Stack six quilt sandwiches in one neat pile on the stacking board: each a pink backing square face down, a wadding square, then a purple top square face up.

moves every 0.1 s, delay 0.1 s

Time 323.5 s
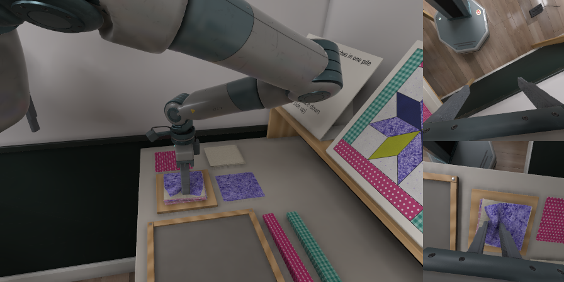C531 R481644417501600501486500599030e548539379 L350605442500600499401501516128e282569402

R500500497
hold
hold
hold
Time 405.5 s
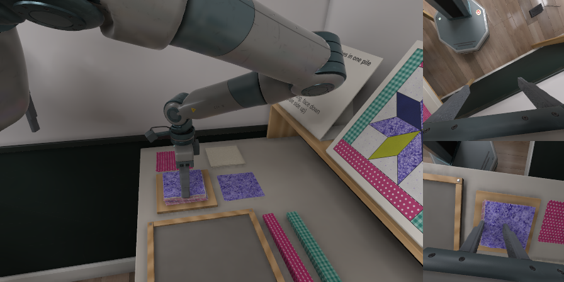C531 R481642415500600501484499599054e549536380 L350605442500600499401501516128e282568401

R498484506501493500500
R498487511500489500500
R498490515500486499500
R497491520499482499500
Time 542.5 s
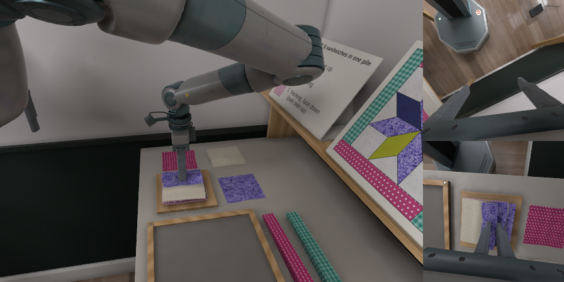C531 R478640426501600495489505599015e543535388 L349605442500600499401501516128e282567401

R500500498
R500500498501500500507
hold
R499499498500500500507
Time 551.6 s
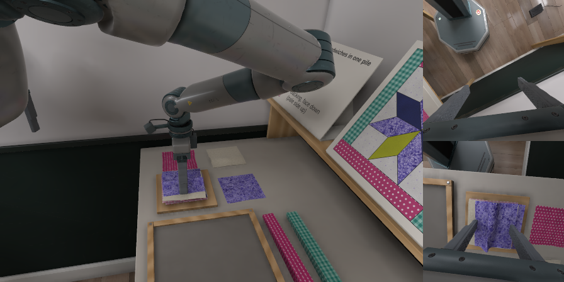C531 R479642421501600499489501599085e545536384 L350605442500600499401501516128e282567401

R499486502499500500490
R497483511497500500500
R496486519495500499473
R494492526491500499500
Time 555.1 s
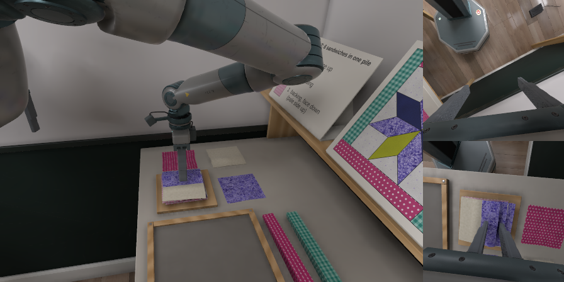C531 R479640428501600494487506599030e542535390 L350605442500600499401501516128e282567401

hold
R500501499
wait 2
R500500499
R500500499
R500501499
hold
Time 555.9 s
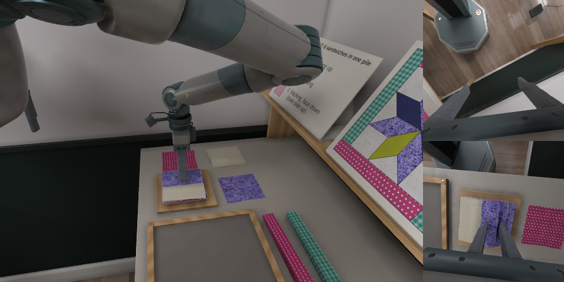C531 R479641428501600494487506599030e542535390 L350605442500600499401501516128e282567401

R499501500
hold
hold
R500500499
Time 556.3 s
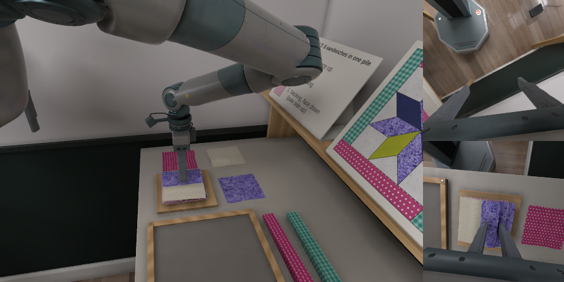C531 R478641428501600494487506599030e541535390 L350605442500600499401501516128e282567401

hold
R500501499
hold
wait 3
R500500498501500500503
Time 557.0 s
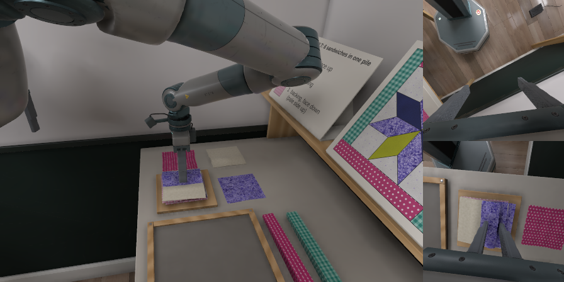C531 R478642428501600494487506599030e541535390 L350605442500600499401501516128e282567401

R500500498501500500506
R501500497
R501499497501500500504
R501499497
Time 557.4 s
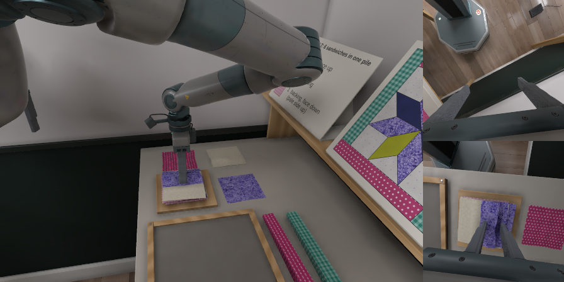C531 R479642427501600495487505599039e542535390 L350605442500600499401501516128e282567401

R500499497501500500503
R500500497
R500500497501500500503
R500500497502500500500
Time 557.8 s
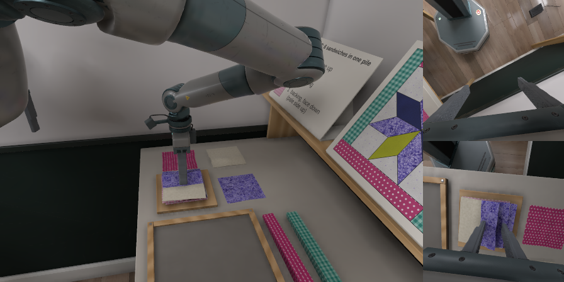C531 R479642427501600496487505599045e542535389 L349605442500600499401501516128e282567401

R500500497502500500503
R500500496502500500500
R500500497501500500503
R500500496501500500500
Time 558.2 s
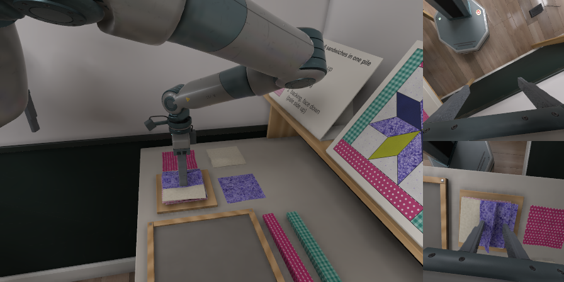C531 R479642426501600498487503599051e543536388 L350605442500600499401501516128e282567401

R500500496501500500503
R500500496
R500500496500500500503
hold
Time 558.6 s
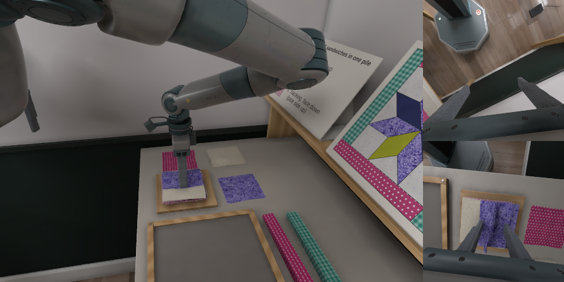C531 R479642425501600498487502599057e543536387 L350605442500600499401501516128e282567401

R500500497500500500503
R500500497
R500500497500500500503
R501499496
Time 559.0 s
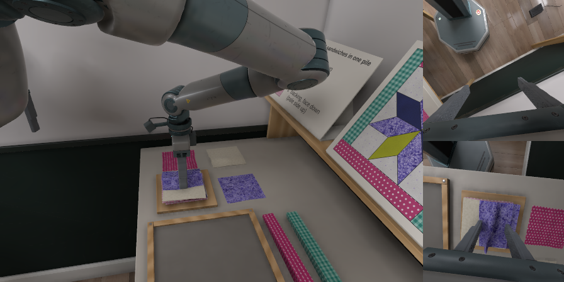C531 R479642424501600498487502599063e544536387 L350605442500600499401501516128e282567401

R501499497500500500503
R501499496
hold
R500500497
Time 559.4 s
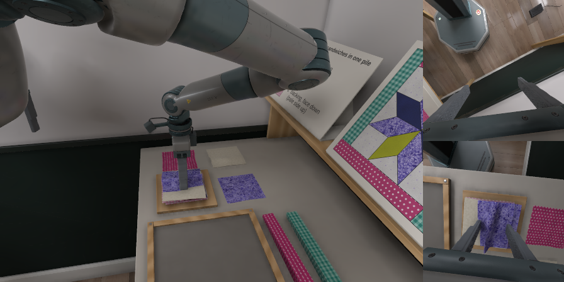C531 R479642424501600498487502599066e544536386 L349605442500600499401501516128e282567401

hold
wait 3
R500500499501500501500
R500500498501500501503
hold
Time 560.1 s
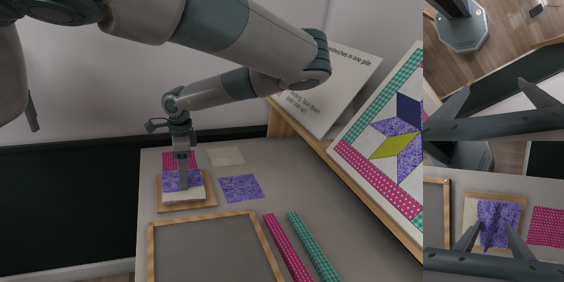C531 R479642423501600499487501599066e545536385 L349605442500600499401501516128e282567401

R500500497501500500504
R500500497
R500500497500500500503
R500500496
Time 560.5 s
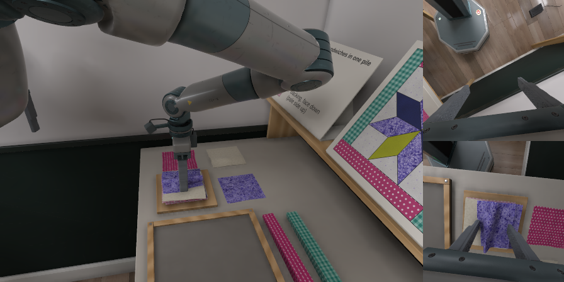C531 R479642423501600500487500599075e545536385 L350605442500600499401501516128e282567401

R500500496500500500503
hold
R500500497500500500503
R500500497
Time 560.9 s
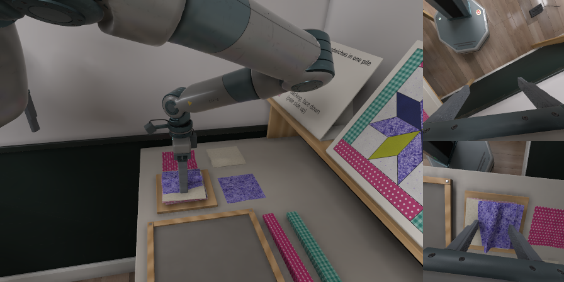C531 R479642422501600500487500599081e545536384 L350605442500600499401501516128e282567401

R501500497500500500504
R501500496
R501500497500500500503
R500499497
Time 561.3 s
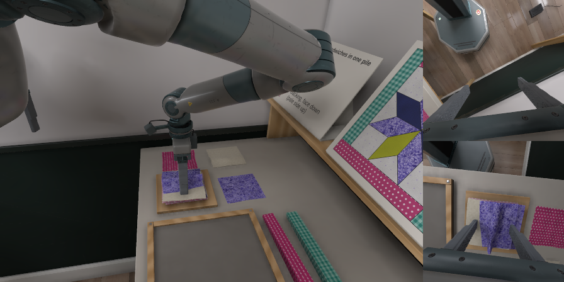C531 R479642421501600500487500599088e545536384 L350605442500600499401501516128e282567401

R500499497
hold
hold
hold
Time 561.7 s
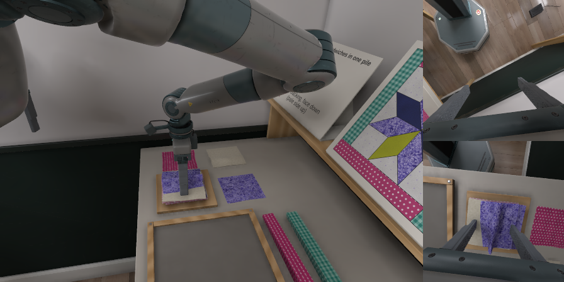C531 R479642421501600500487500599088e546536383 L350605442500600499401501516128e282567401

hold
R500494499
R500488499
R500482499
R499478500
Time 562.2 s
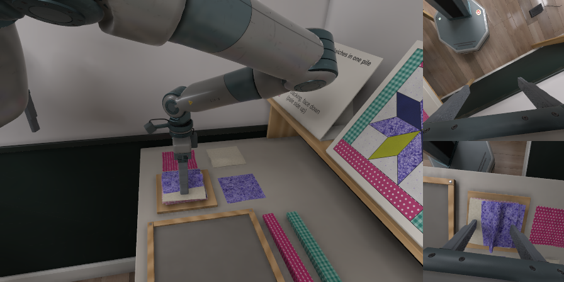C531 R480639421500600500487501599088e546535383 L350605442500600499401501516128e282567401

R499478501
R498481505500500500482
R498486512497500499500
R497492520493500498469
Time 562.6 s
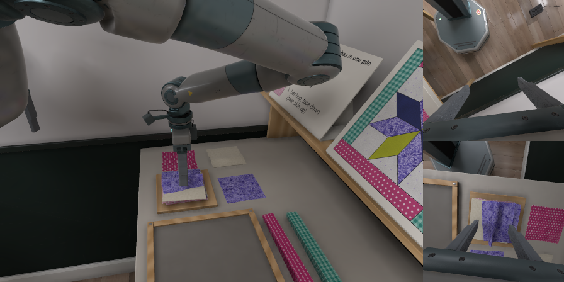C531 R479633422501600499487501599070e547532384 L350604442500600499401501516128e282567401

R497496527489501498500
R495499530488501498491e474497537
R495502525491501499500
R495504518
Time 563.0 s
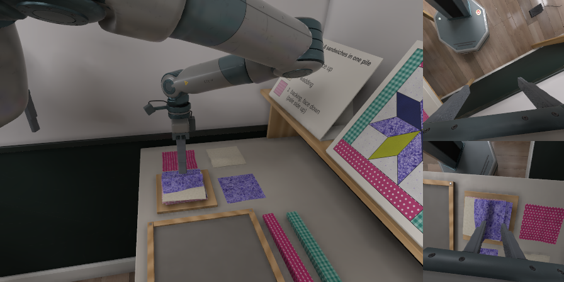C531 R478633431503599488488513598039e540531394 L350605442500600499401500516128e282567401

R497507509
R499510503
R499512500
R500513499
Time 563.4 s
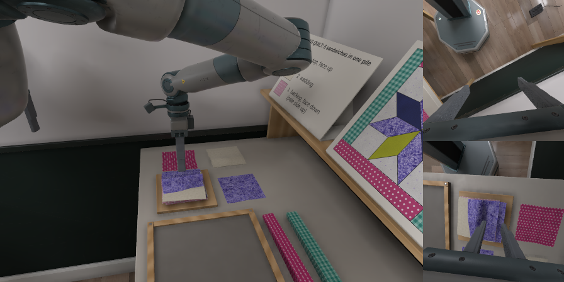C531 R477636433503599486488514598039e537533396 L350604442500600499401501516128e282567401

R500513499
R501512499
R500510499
R501507499
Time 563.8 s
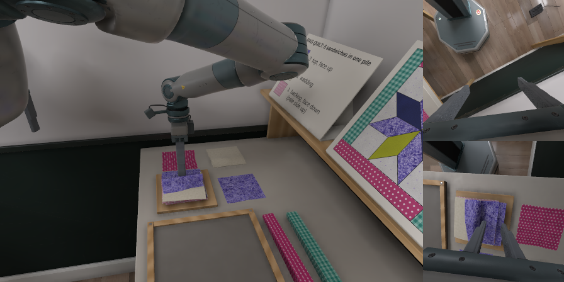C531 R477640433503599486488514598039e536535396 L349605442500600499401501516128e282567401

hold
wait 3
R499500499
R499501499
hold
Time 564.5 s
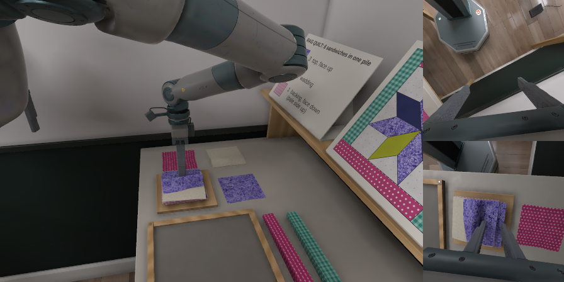C531 R477641433503599486488514598039e536536396 L349605442500600499401501516128e282567401

R500502499
R500502499
hold
R500501500
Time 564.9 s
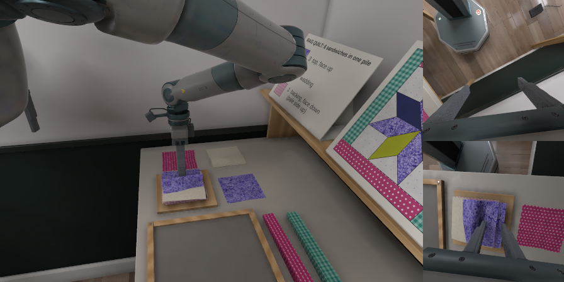C531 R477642433503599486488514598039e536536396 L349605442500600499401501516128e282567401

R500501500
hold
R500501499
hold
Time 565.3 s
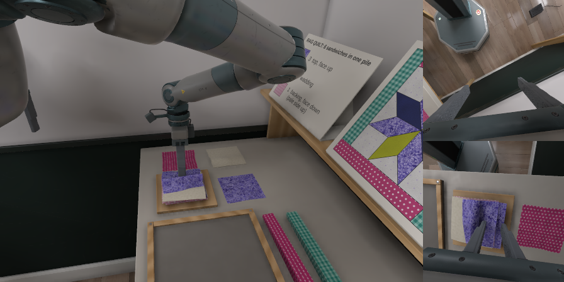C531 R477643433503599486488514598039e536536396 L349605442500600499401501516128e282567401

R500501499
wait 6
R500500500499500500500
R500500500497500500503
hold
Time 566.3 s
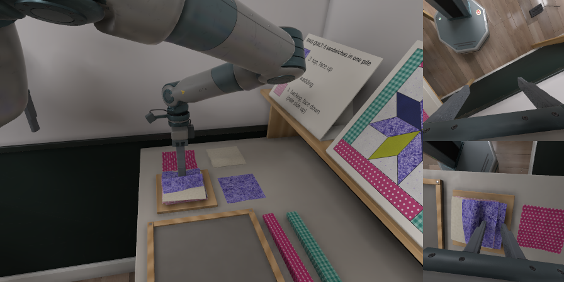C531 R477643433503599485488515598042e535536397 L349605442500600499401501516128e282567401

R500500500498500500494
R500500500498500500500
hold
hold
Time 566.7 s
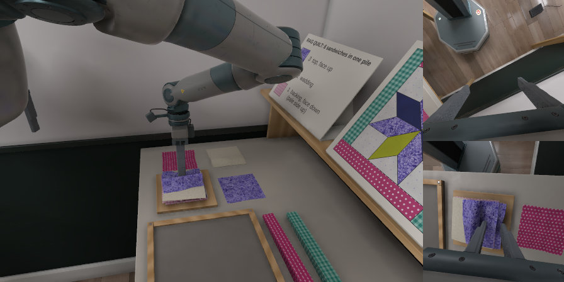C531 R477643433503598482488518598036e534537398 L349605442500600499401501516128e282567401

R500500501499500499496
hold
R500500501499500499500
R500500500499500500500
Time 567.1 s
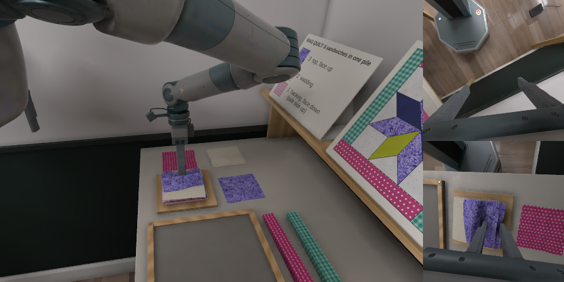C531 R477643434504598481488519597032e533537399 L349605442500600499401501516128e282567401

hold
hold
hold
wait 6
R500499500500500500503
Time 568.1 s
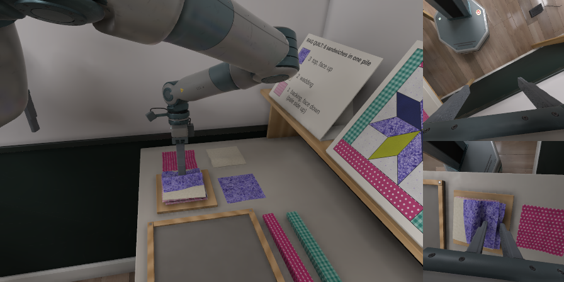C531 R477643434503598480488520597032e533537399 L349605442500600499401501516128e282567401

R500499501499500500497
hold
R500500501499500500495
R500500501499500500500
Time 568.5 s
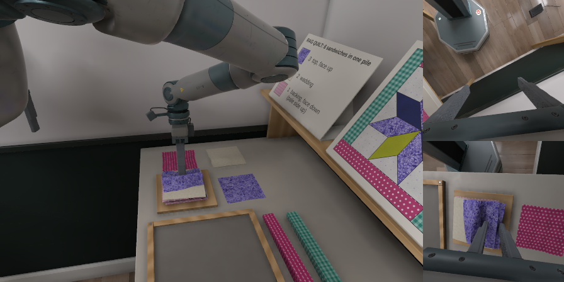C531 R477643434503598479488521597028e532537400 L349605442500600499401501516128e282567401

R500500501
R500500501498500499500
R500500501498500499497
R500500501
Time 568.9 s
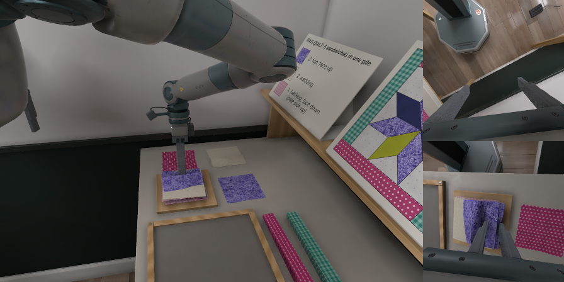C531 R477643435504597478488523597026e531537401 L349605442500600499401501516128e282567401

R500500501499500500500
R500500500499500500500
hold
hold
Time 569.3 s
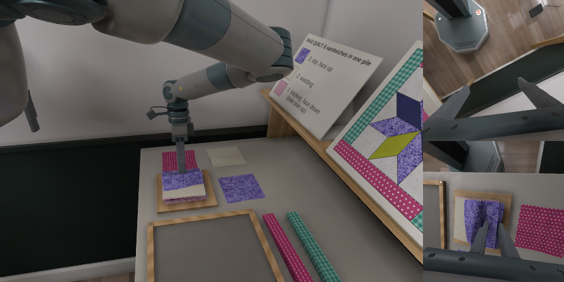C531 R477643435504597476488524596026e530537401 L349605442500600499401501516128e282567401

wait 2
R499500500501500500500
R499500500501500500503
hold
R500500499500500500493
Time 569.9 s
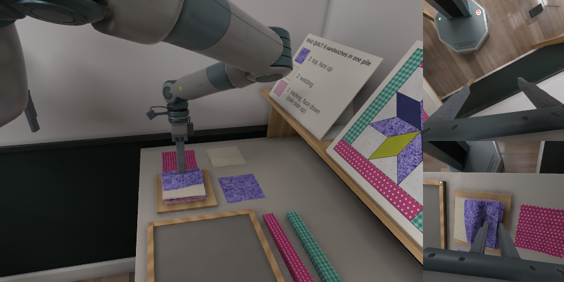C531 R477643435504597476489524596029e530537401 L349605442500600499401501516128e282567401

R500500499499500500500
R500500500498500500497
R500500500497500500497
R500500501497500500500
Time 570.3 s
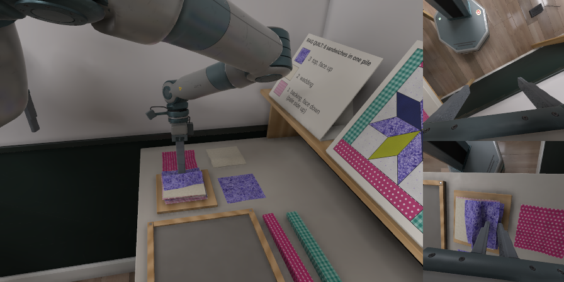C531 R477643436504597475489526596019e529537402 L349605442500600499401501516128e282567401

R500500500496500500500
R500499500
hold
R500499500499500500500
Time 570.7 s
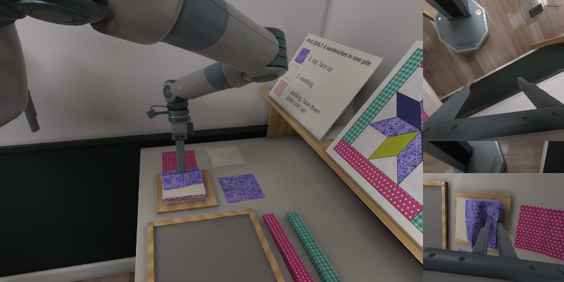C531 R477643436504596471489529595019e528538403 L349605442500600499401501516128e282567401

hold
hold
hold
hold
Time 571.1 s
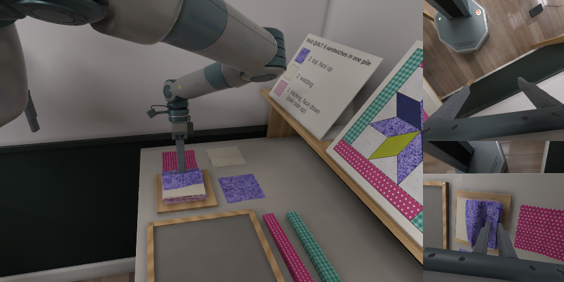C531 R477643436504595470489530595019e528538404 L349605442500600499401501516128e282567401

R500500499
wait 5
R500498500500500500503
R500496501500500500504
R500491501
R500487500
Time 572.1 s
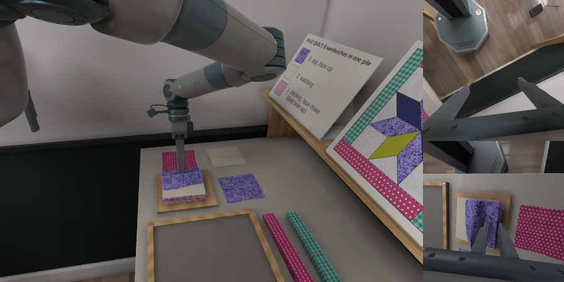C531 R477642436504595470489530595023e528537404 L349605442500600499401501516128e282567401

R501482500
R501479499501500500505
R503478496506500500500
R504478492512500501518
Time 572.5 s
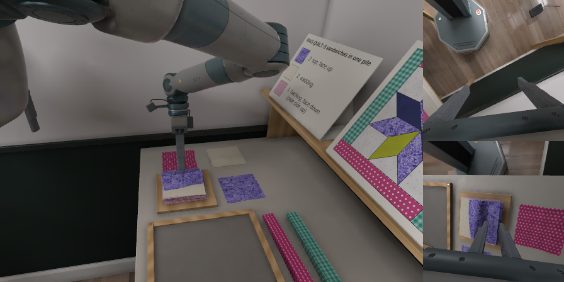C531 R477636436504596472489529595028e530534403 L349605442500600499401501516128e282567401

R506483484516499501500
R506489478518499502512
R506496475517498503500
R505502476516498503500e527498467
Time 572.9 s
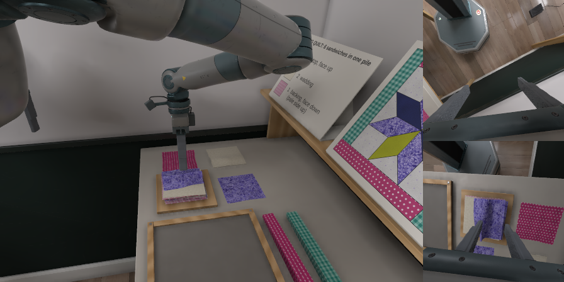C531 R479632431503599489487511599058e541531393 L349604442501600499401501516128e282567401

R503507483511498502500
R501511490
R500514496
R500515498
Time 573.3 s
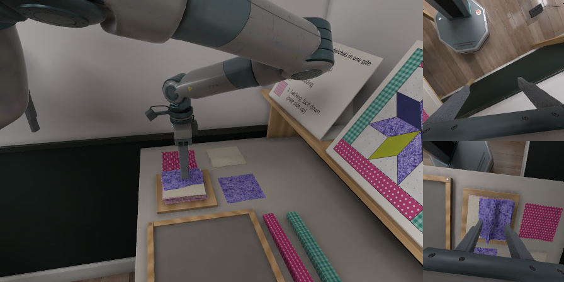C531 R480635427501600499485501599058e545531388 L350604442500600499401501516128e282568401

R500514498
R500511498
R500508499
R500505500
